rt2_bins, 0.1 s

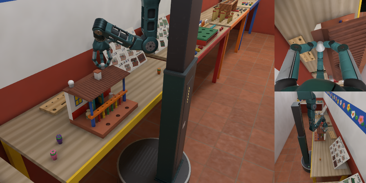R 307 92 238, 0 -1 -100, -64 77 -1, 23, tips 0 -20 152, 17 10 153, -18 10 152. Base. Camera -396 1035 774, 39 -76 -53, -89 -46 0

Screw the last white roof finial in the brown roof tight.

0 128 128 128 128 128 128 218 128 121 131 136 133 132 119 132 132 128 128 128
